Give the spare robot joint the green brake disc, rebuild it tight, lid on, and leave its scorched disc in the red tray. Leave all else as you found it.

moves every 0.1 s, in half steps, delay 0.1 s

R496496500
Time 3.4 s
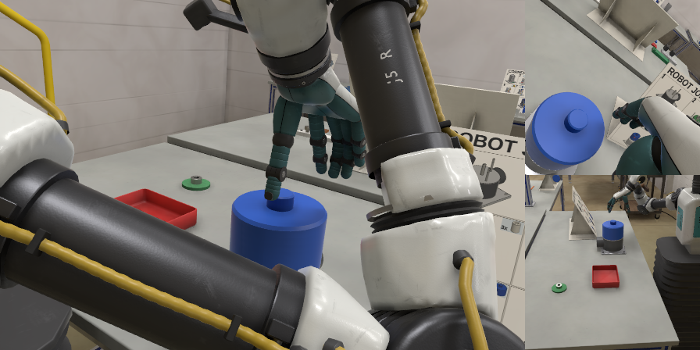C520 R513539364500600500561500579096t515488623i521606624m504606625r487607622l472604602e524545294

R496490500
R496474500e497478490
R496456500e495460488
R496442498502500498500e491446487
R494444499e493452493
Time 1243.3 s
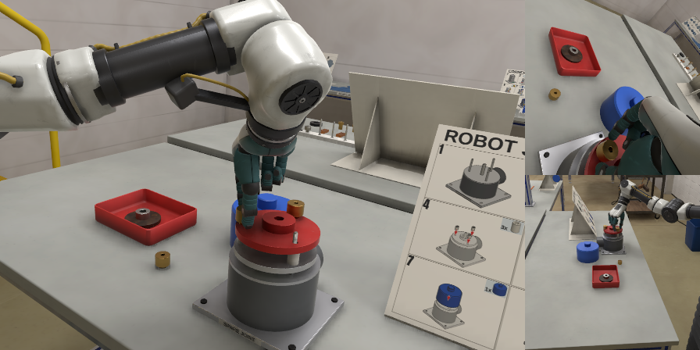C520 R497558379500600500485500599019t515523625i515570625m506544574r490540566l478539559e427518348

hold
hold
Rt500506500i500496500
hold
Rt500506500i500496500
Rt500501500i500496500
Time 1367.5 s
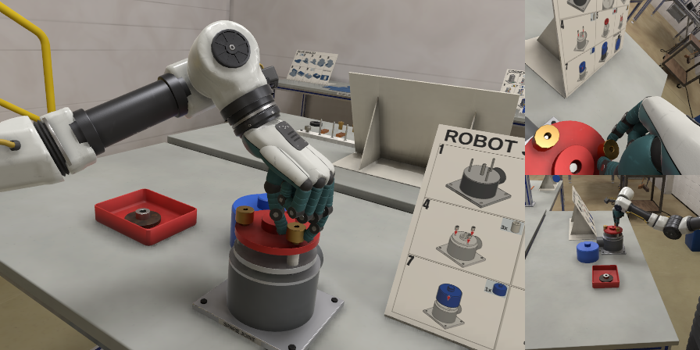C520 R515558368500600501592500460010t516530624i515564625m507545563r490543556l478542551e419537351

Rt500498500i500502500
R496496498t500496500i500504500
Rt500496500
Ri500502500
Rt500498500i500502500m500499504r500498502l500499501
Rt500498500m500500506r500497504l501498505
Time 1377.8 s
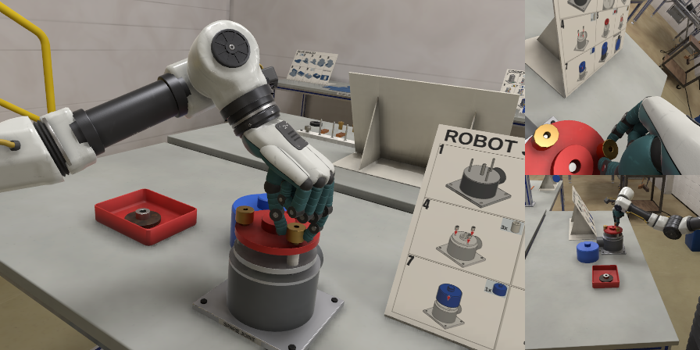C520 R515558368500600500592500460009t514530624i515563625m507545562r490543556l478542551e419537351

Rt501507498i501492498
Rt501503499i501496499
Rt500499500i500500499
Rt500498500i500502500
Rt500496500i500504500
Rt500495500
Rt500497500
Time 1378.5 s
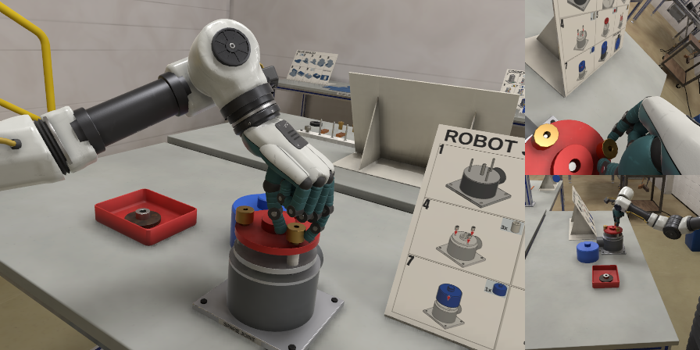C520 R515558368499600500592500460013t515528624i515567625m507545562r490543556l478542551e419537351

Rt500498500i500502500m500499505r500499502l500499503
Rm500499506r500498506
Rm500500506r500499504l501498506
R498498500m500500506r501497504
R498498500500476500500m500500502r501498504l500500503
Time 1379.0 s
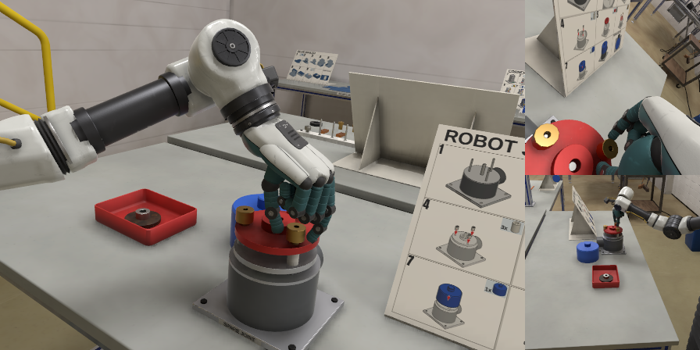C520 R515558368499600500592501460018t515524624i515570625m507544568r490541560l478540555e419537351

R498498500500438500500m500500502l500500502
R496496496500408500500m500500502r500500502l500500502
R496494496502396500500r499501502
R496492498502396500500
R496492500502402500500m500500502
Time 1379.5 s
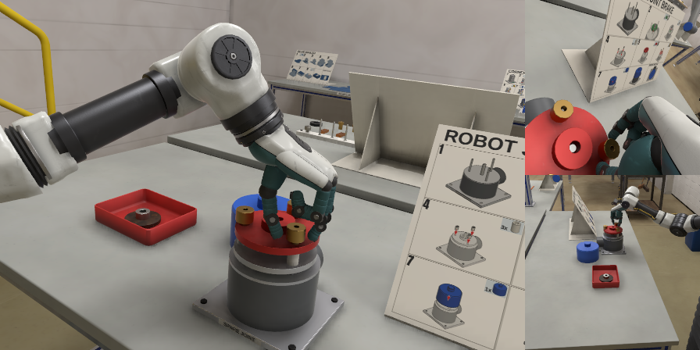C520 R514559368499600499599501511018t515524624i515570625m507544572r490540565l479540559e419536336

R496494502502410500500r500500501
R496494500502420500500
R498494498502428500500
R496496498502440498500
R494496503502462498500
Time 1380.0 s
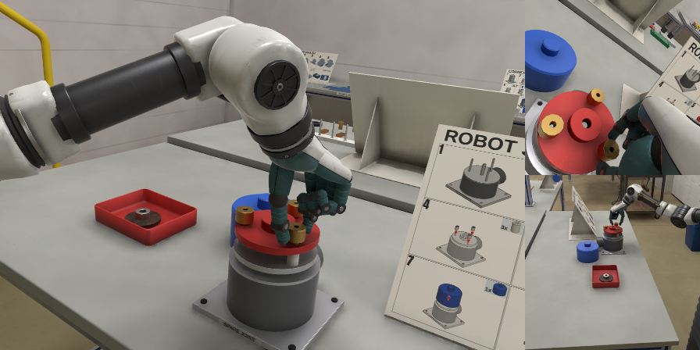C520 R514558368499600499566502575018t515524624i515570625m507544574r490540566l478540559e424526335

hold
hold
hold
hold
hold
Rt501504501i500495500
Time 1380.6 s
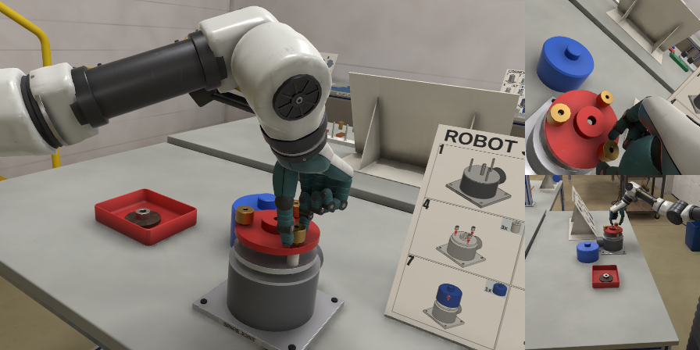C520 R514558369500600500552500585018t515524624i515570625m507544574r490540566l478540559e425522339

hold
Rt500504500i500495500
hold
Rt500507498i500494498m500500499r500500499
Rt501511497i501489497m500500497r500500497l500500497
Rt501515496i502487496l501500497
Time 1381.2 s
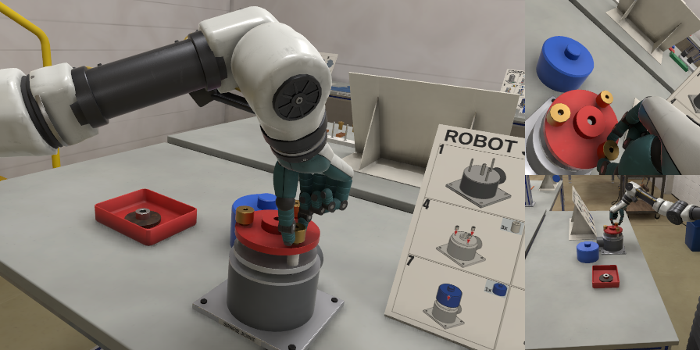C520 R514558369500600500552500585010t515529624i515564625m507544574r490540566l478540559e425522339

Rm500500497r500500497
Rm500500497r500500497l501501498
Rm500500497l501501498
R494494499500508500500m500500497r500500497l500500498
R494494499500532500500m500500497r500500497l500500498
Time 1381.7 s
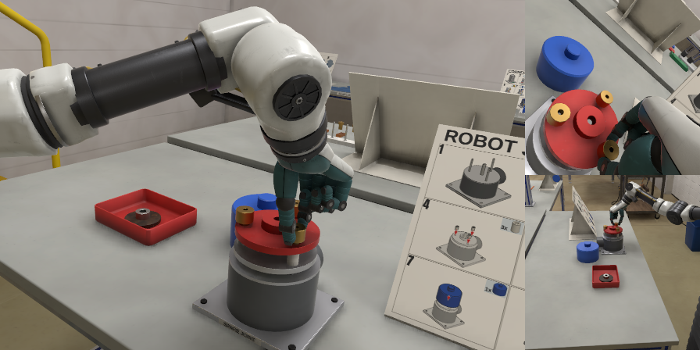C520 R514558369500600500553501585009t515530624i516563625m507544569r490540561l479540555e425522339

R494496499500554500500
R494496499500566500500m500500497r500501498l500501498
R494496499500576500500
R496496500500586500500t503513496i502487496m500500497r500501498l500501498
R496496500500594500500
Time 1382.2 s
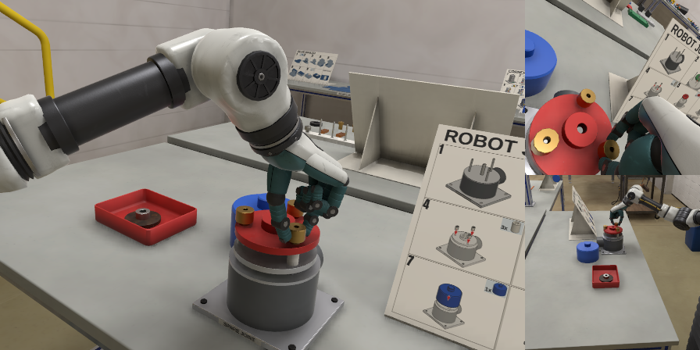C520 R514558369499600499588501548008t514531624i516564625m507544565r490540558l478541552e421531330

R496496500500600500500
R496496500500604500500m500501499r500502499
R496494500500600500500
R494494503498570500500
R494494503498534500500
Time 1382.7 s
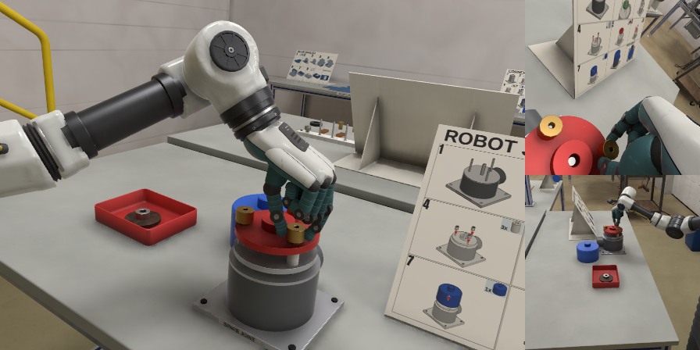C520 R515558368500600501594501467009t515531624i516564625m507545563r490542556l478542551e419537346

hold
hold
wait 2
Rt502507498i501492498
Rt500501500i500499500
Rt500498500i500502500
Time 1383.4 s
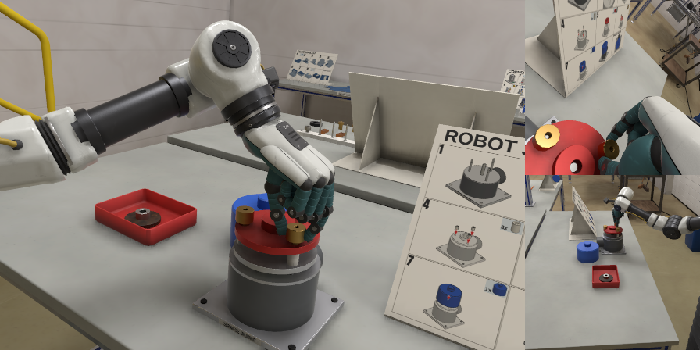C520 R515558368499600500592500460009t515531624i516564625m507545563r490542556l478542551e419537352

Rt500496500i500503500
Rt500496500i500503500
hold
Rt500498500m500500501
Rt501498500m500499505r500498503l501498503
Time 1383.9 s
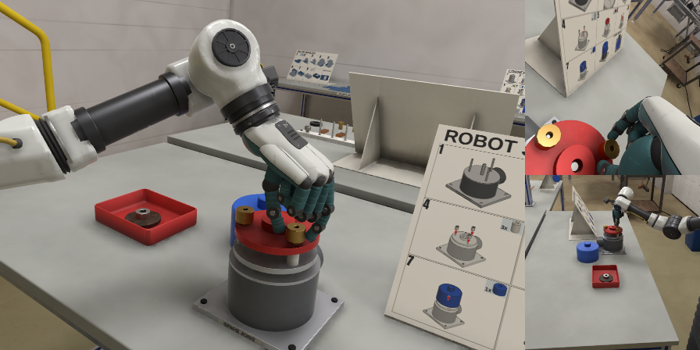C520 R515558369499600500592501460016t514526624i516568626m507545563r490542556l478542551e419536352

Ri500501500m500499506r500498506l501498505
Ri499501500m499500506r500498505l500499504
R498496498500486500500t500499501m499500506l500499502
R498496498500448500500m500500502r500500502l500500502
R498496496500414500500t500499500m500500502r500500502
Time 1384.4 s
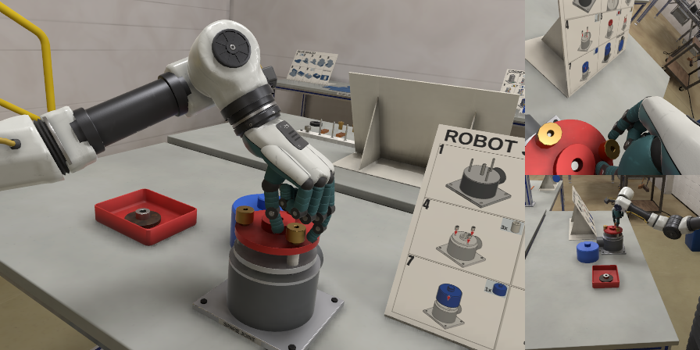C520 R515558369499600500594501466018t515524624i515570626m506544571r490540562l479539556e419537351

R496494496500398500500m500500502l500500502
R496494498502398500500m500500503r500500502l500500502
R496494500502402500500r500500502
R496494500502408500500r500500502l500500502
R496494500502418500500m500500501
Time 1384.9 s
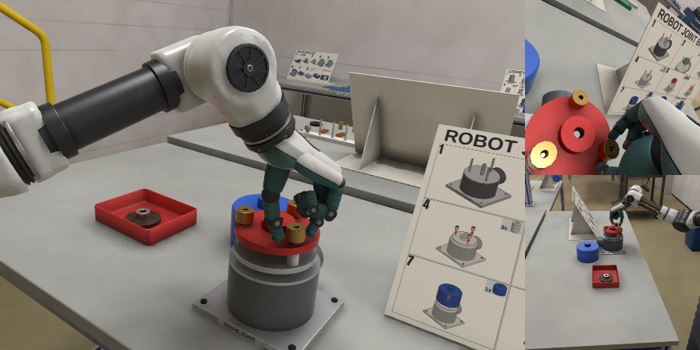C520 R514559369499600499588502547018t515524624i515570626m506544574r490540565l479539559e420533332

R498494498502426500500
R498496496502434500500
R494496501502456498500
hold
hold
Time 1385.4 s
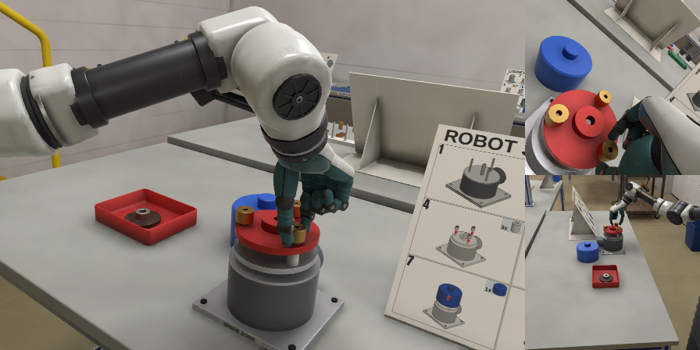C520 R514558369500600500553500585018t515524624i515570626m507544574r490540566l478539560e425522339

R494494497500500500500
hold
hold
hold
Rt500504500i500494500
hold
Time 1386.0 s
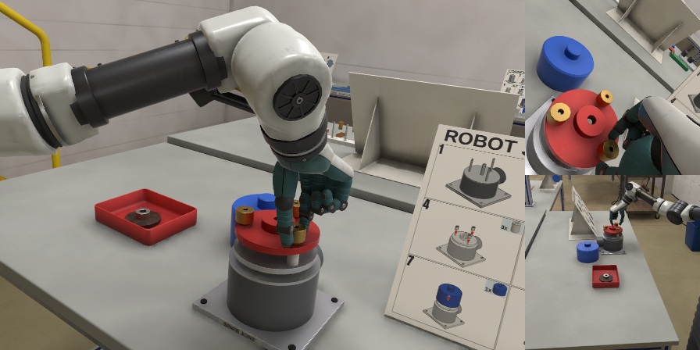C520 R514558368500600500553501585018t515524624i515570626m507544574r490540566l478539560e425522339

Rt500504500i500494500
Rt500504500i500498499
Rt500499500i500497499
Rt500504499i501493498m500500499l501500499
Rt501508498i502489497m500500497r500500497l501500497
R494494499t500506499i501491498
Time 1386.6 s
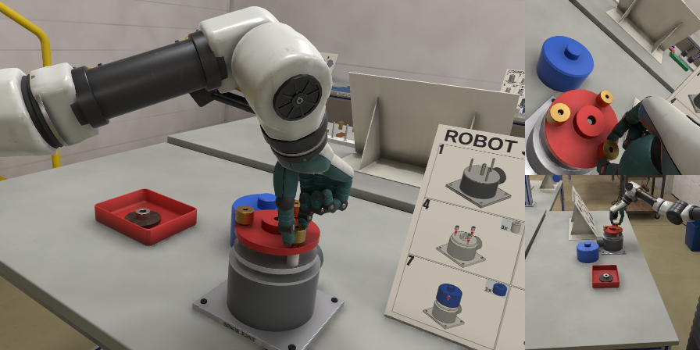C520 R514558369500600500553501585011t515528624i515564625m507544574r490540566l479539559e425522339

Ri501491498m500500497
Rt501504499i501493498m500500497r500500497l500500498
Rt501505499m500500497l500500498
Rt501504499i501493498m500500497r500500497l500500498
R494494497500512500500m500500497l500501498
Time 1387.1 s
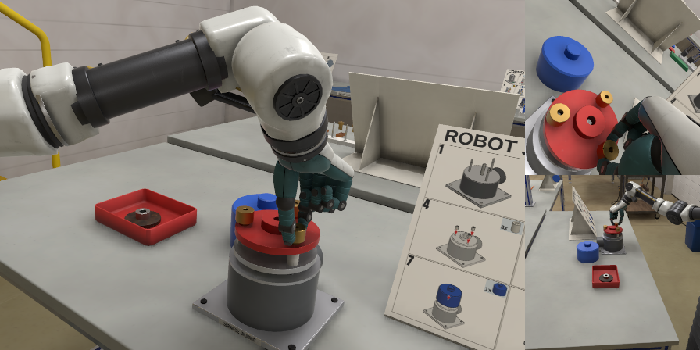C520 R514558369500600500553501585011t515529624i515564625m507544569r491540561l479539555e425522339

R494494497500536500500t501505499m500500497r499501498l500501498
R494496497500556500500t501507498i501491498m500500497l500501498
R494496499500566498500t501508498i502489497m500500497r500501498l500501498
R494496499500576500500t501509497i502487496r500501498
R496496500500586500500t501510497i502485495m500501498
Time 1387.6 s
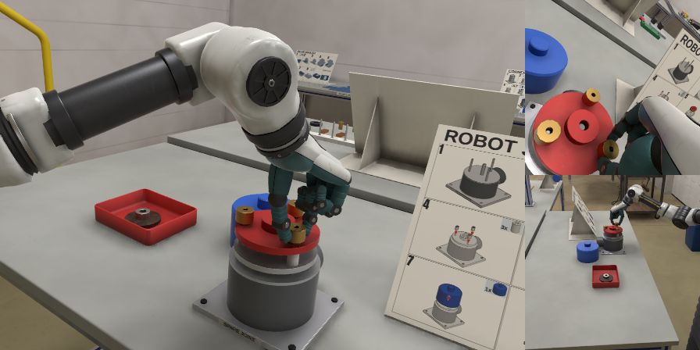C520 R514558368500600499580501560010t515530624i516564626m507544564r490541558l478541552e422529331

R496496500500596500500t501510497i502484495r500501499l500501499
R496496500500602500500t501511497r500501499
R496496500500604500500i502486496
R494496501498600500500r499501499
R494496503498568498500
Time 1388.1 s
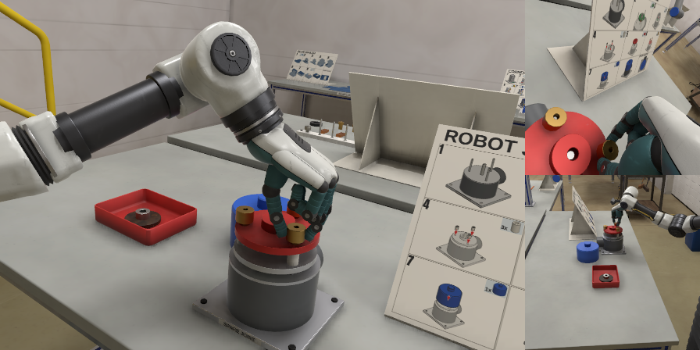C520 R515558368499600501598501481010t516529624i515563625m507545563r490542556l478542551e419537341

R494496503498532500500
hold
hold
R494496501t501509498i502488497
Rt500503499i500496499
Rt500499500i500501500
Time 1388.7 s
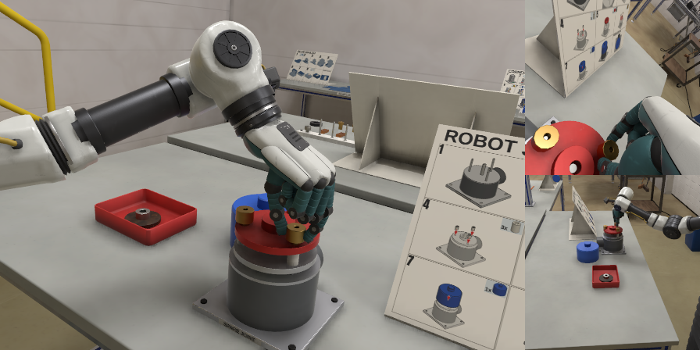C520 R515558368499600500591501460010t515529624i515564626m507545563r490543556l478542551e419536352

Rt500497500i500503500
Rt500495500i500504500
Rt500496500
Rt500499500
Rt500499500i500502499m500499504r500500503l501498502
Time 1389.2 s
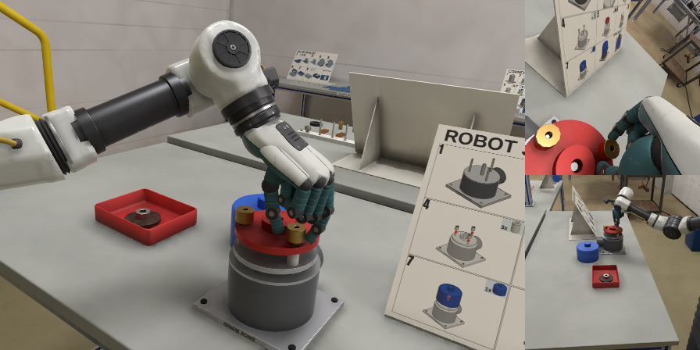C520 R515559368499600500591501460017t515525624i515568626m507545563r490543556l478542551e419536352

Ri500501500m500499506r500499504l500499503
Rt500499501i500501500r500498507l501498505
R496494498500496498500m499500506l500499503
R498496498500464498500m499500505r500501503
R498496498500426500500m500499504r500500502l500500502
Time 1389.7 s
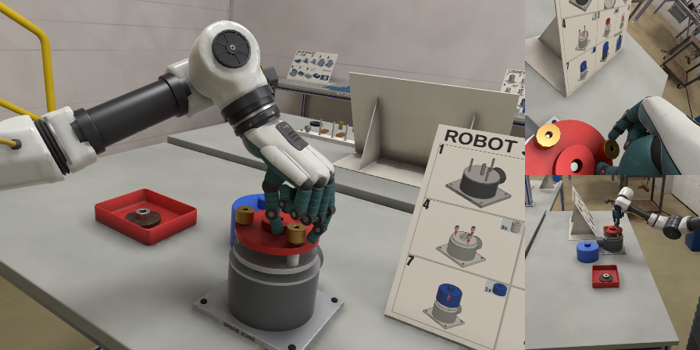C520 R515558368500600500593500462018t515524624i515570626m506544570r490541563l478540556e419537351

R495496494500402500500m500500502r500500502
R494494497500396500500m500500502
R494494499502400500500r500500502l500500502
R496492502502404500500r500499501
R498492502502414500500
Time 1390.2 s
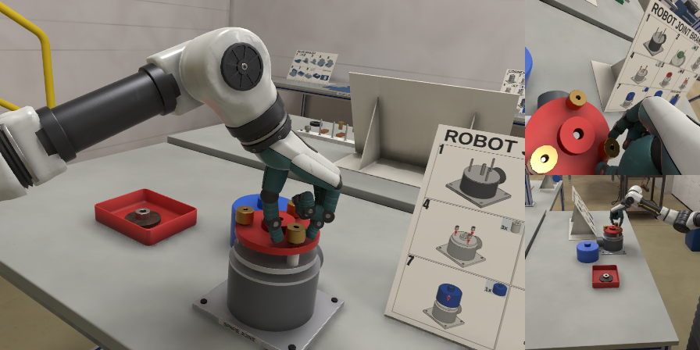C520 R514559368499600499591501541018t515524625i515570626m506543574r490541566l478540558e420534332

R498494502502424500500l501499501
R498494498502432500500
R496496500502446500500
R494494501500470500500
hold
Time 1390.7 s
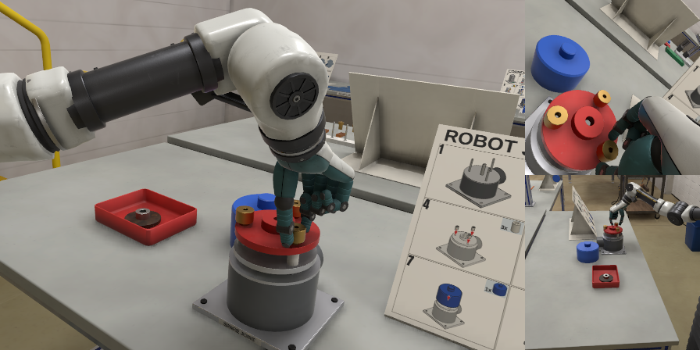C520 R514558369499600500554500584018t515524625i515570626m506543574r490540566l479539560e425523338

R494496499500498498500
R494496499
hold
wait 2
Rt500506500i500494500
hold
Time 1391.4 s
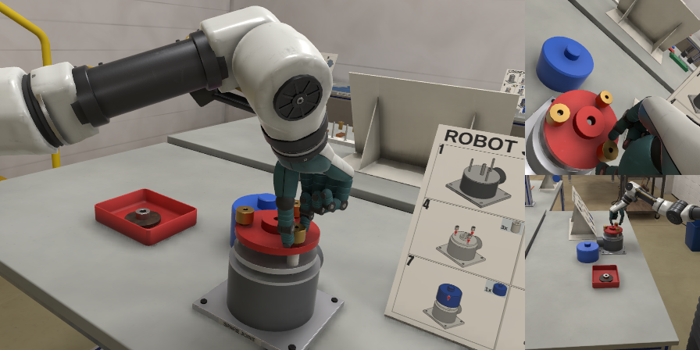C520 R514558369500600500552500585018t515524625i515570626m506543574r490540566l479539560e425521340

Ri500494500
Rt500504499i500497499
Rt501509497i501492497m500500497r500501498l500501498
Rt501514496i502488496r500500497l501500497
Ri502488496m500500497l501500497
Rt502514496i502488496m500500497r500500497l501500497
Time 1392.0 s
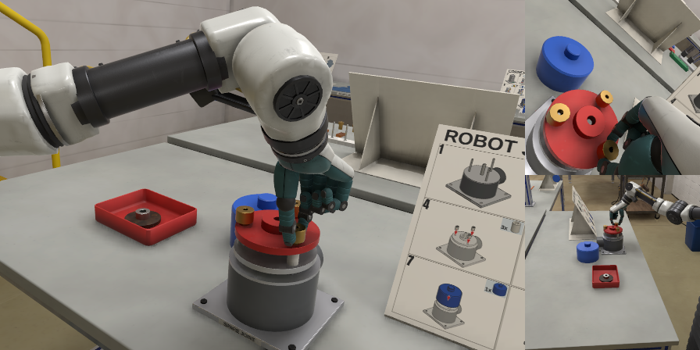C520 R514558369500600500552500585010t515529624i516564625m506544572r490540564l479539558e425521340

Rm500500497r500500497
Rm500500497l500500498
R494494499500512500500t502514496m500500497r500500497l500500498
R494494499500536500500
R494494501500556500500m500500497r500501497l500501498
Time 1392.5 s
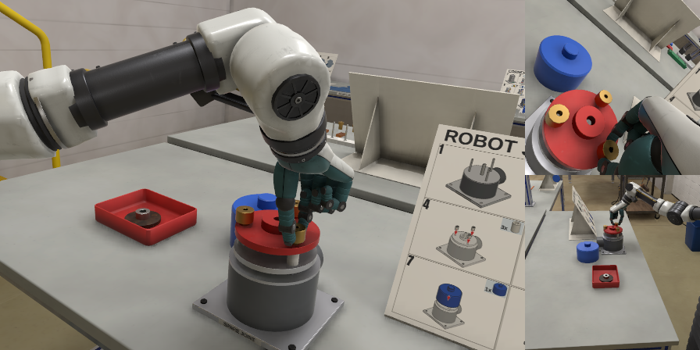C520 R514558369499600500557501582010t515529624i516564625m506544567r490540560l479539554e425522339

R494494501500566500500
R494494501500576500500m500500497r500501498l500501498
R496494500500586498500
R496494500500594498500
R496494502500600500500m500501499r500501499l500501499
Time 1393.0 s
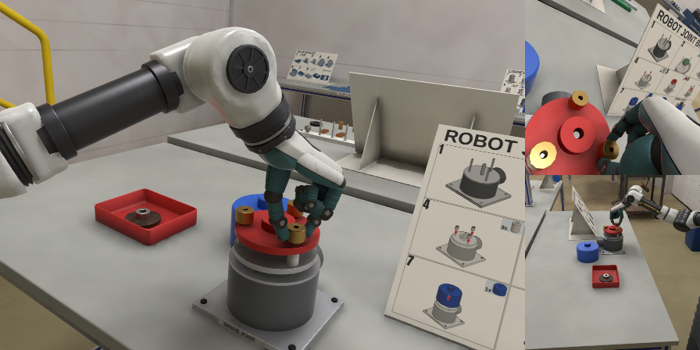C520 R515558369500600500595500532009t515530624i516564625m507544564r490541557l478541551e420533331

R496494502500604500500
R494494501500602500500
R494494501498570500500r499502499
hold
R494494501498506500500
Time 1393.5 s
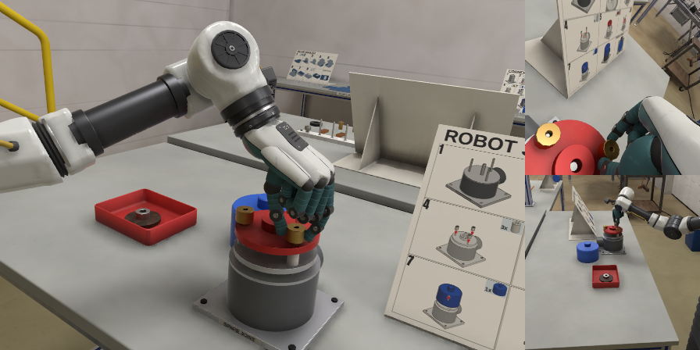C520 R515558368500600500592500460010t514530624i516564625m507545563r490542556l478542551e419537350

Rt503511497i501489497
hold
Rt501506499i500494499
R496494500t499500500i500499500
Rt499498500i500501500
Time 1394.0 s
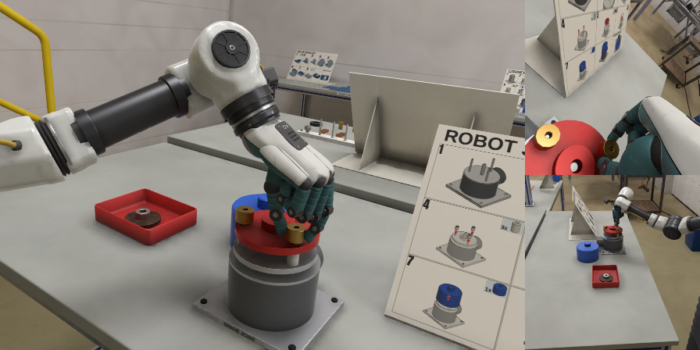C520 R515558368500600500592500460010t515530624i515566625m507545563r489543556l478542551e419537352

Rt500496500i501503500
hold
Rt500498500
Rt500498500m500499504r500499502l500499501
Rt500498500i499500500m500500506r500498506l501498506
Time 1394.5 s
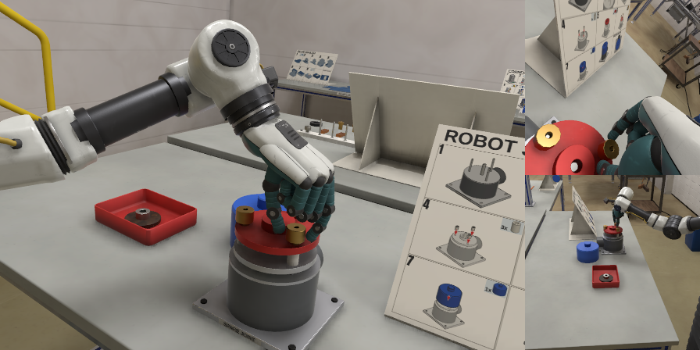C520 R515558368500600500592500460016t515526624i516569625m507545563r489543556l478542551e419537352

Ri499501500m500500506r500499504l500499504
Rm500500506r501497504l500499503
R496496498500482500500t501499500m500499505r501498504l501498503
R496496496500446500500
R497496494500414500500m500500502r500500502
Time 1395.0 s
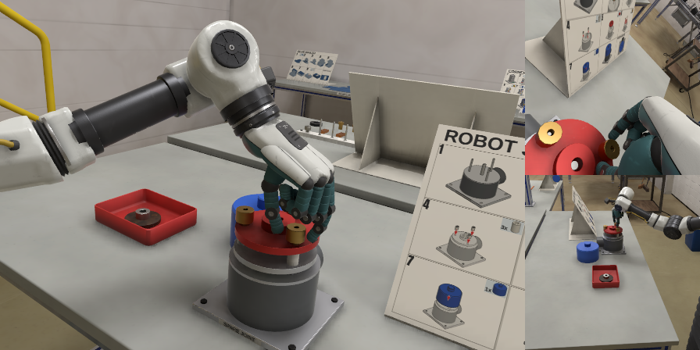C520 R515558369500600500595500467018t515524624i515570625m507543572r491539563l479539557e419537351

R496494496502398500500m500500502r500500502l500500501
R496494498502396500500r500501501l500501501
R496494500502402500500r500501501
R496494502502408500500r499501501l500501501
R496494502502418500500
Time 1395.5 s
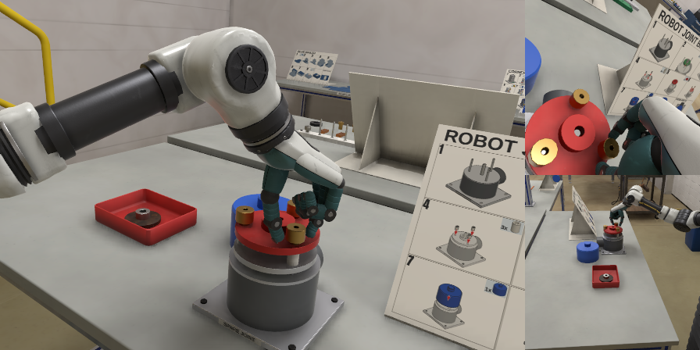C520 R514559368499600499588501548018t515524624i515570625m507543574r491540565l479539559e420533331

R496496500502428500500l500500501
R496496498502436500500
R494496501500458500500
hold
hold
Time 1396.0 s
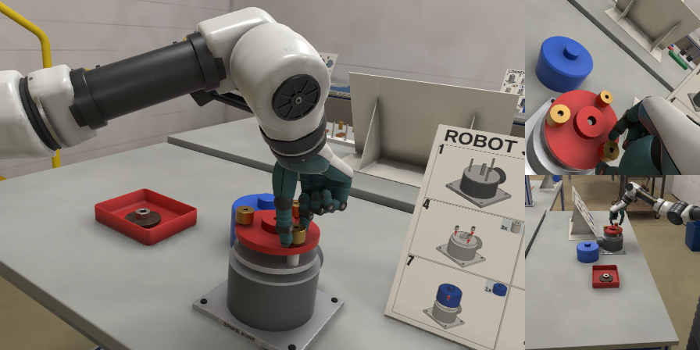C520 R514559369499600500553501585018t515524624i515570625m507543574r490540566l479539560e425522339

hold
hold
hold
Rt500504500i500495500
hold
Ri500495500
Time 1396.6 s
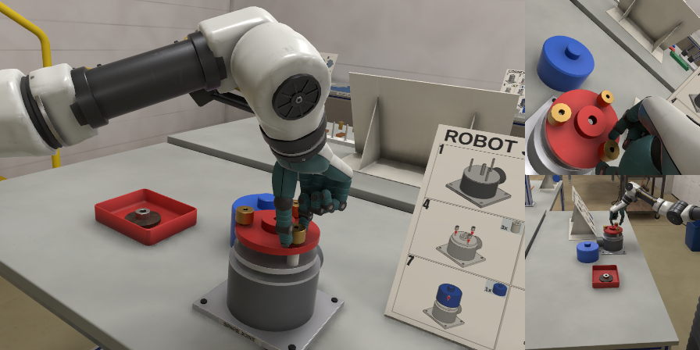C520 R514559369499600499553501585017t515525624i515569625m507543574r490540566l479539560e425522339

Rt499503500i500496500
Rt499501501i500499500
Rt500503499i501494498m500500499r500500499l500500499
Rt501506498i502492497m500500497r500500497l501500497
Rt501505498i501493498
Rt501506499i501493499m500500497r500500497
R494494499t500506499m500500497r500500497l500500497
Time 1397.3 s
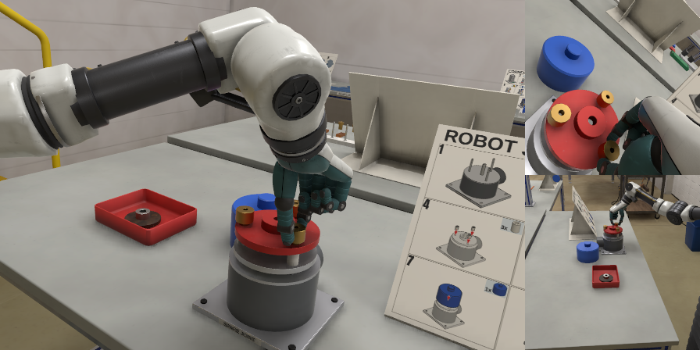C520 R514559369499600499553501585010t516528624i516564625m507543572r490540564l479539557e425522339

Rm500500497
Rm500500497r500500497
R496496498500514500500m500500497r500501498l500501499
R496496498500538500500
R494496499500558498500
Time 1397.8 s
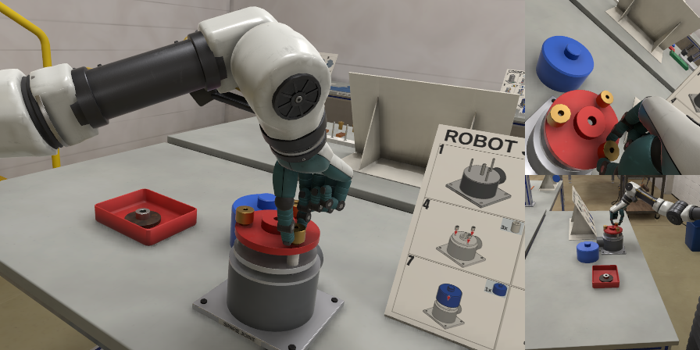C520 R514558369499600499555501584010t516528624i516564626m507543568r490540560l479539554e425523339

R494496499500570498500m500501498r500501499l500501499
R494496499500580500500t502507498i501491497r500501498
R496496498502588500500t503508498i501490497m500501498l500501498
R496496500500596500500t503509498i501488497m500501498r500501498
R496494498500602500500t502510497i501487496
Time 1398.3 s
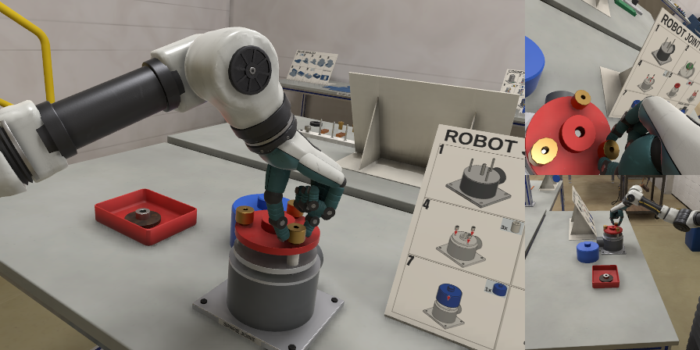C520 R514559369499600500593501537009t515530624i516564625m507544565r490542558l478541553e420533331

R496494500500604500500t501512497i501486496r500501498l500501499
R496494500500594500500
R494494501498560500500i502486496m500500499
hold
R496494498498504500500
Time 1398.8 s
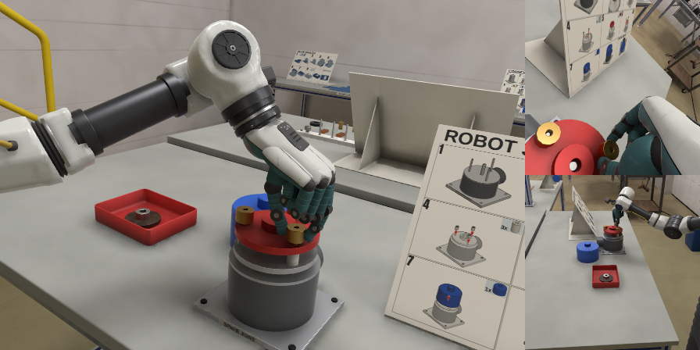C520 R515558368499600501592501462009t515531624i515564626m507545563r490543556l478542551e419537351

Rt502510497i502487496
R494494499500500500500t502509497i502488496
Rt501506498i501491497
Rt501505499i501492498
Rt501508498i502489497m500500501
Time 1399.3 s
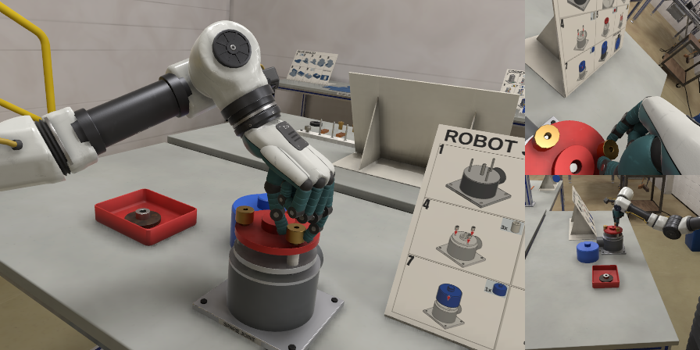C520 R515558368500600500591500459009t516530624i515564625m507545563r490543556l478542551e419537351

Rt501504499i501495499
Rt500499500i500500499m500500499
Rt500497500i500502500m500500499
Rt500495500i500504500
hold
Rt500498500
R498498500t500499500i500502500m500499505r500498503l500500502
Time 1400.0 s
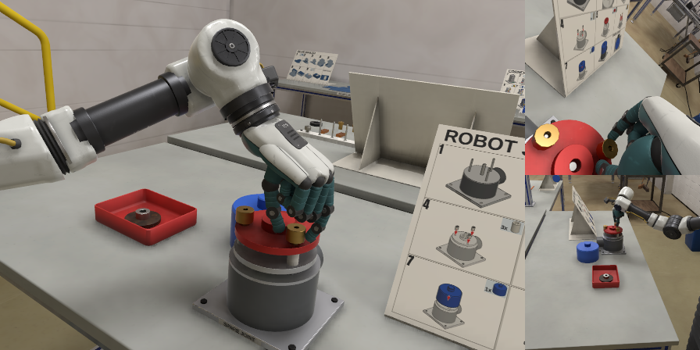C520 R515558368499600500591500460016t516526624i515569626m507545562r490543556l478542551e419537351

Rt499499501m500499506r500498506l501498505
Rm499500507r500499505l501497505
Rm499500506r500500503l501498505
R496496498500476500500t500499500m499500505r500500502l500500503
R498496498500436500500m500500502r500500502l500500502
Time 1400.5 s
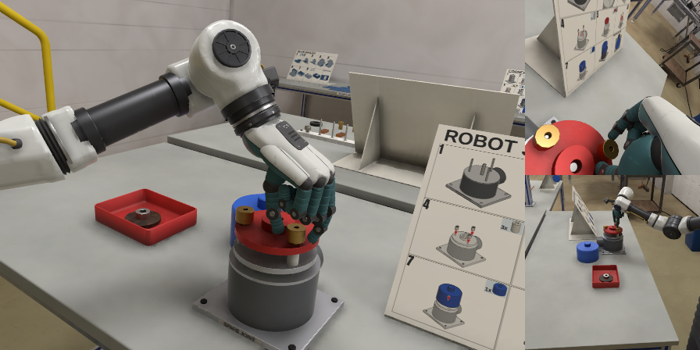C520 R515558368499600500592501460018t515524625i515570626m506544571r490541562l479539557e419536352

R498494496500408500500m500500502r500500502l500500502
R498494496502396500500m500500502r500500502
R496494498502398500500r500500502
R496494500502404500500r500500502
R496494502502412500500
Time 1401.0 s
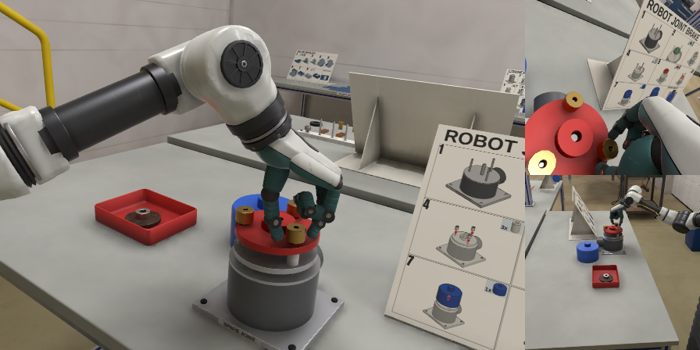C520 R514558368499600499593501537019t515524625i515571626m506544574r490541565l478539559e420534333

R496494500502420498500r500499501
R496494498502426498500
R494494499502440500500
R492494503502464500500
hold
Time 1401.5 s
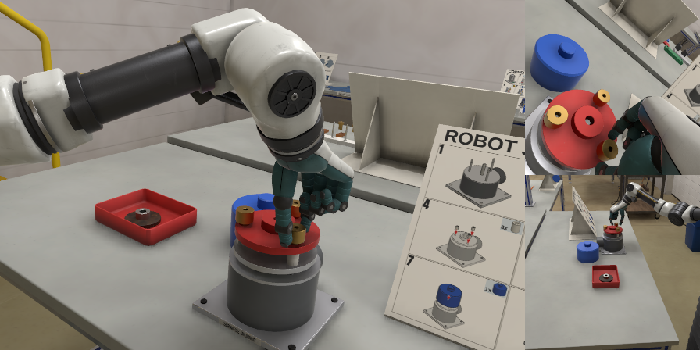C520 R514558368499600500555500584019t515524625i515571626m506544574r490540566l478539559e425524337

hold
hold
hold
R496496498t500504500i500496500
Rt500505500i500494500
Rt500505500
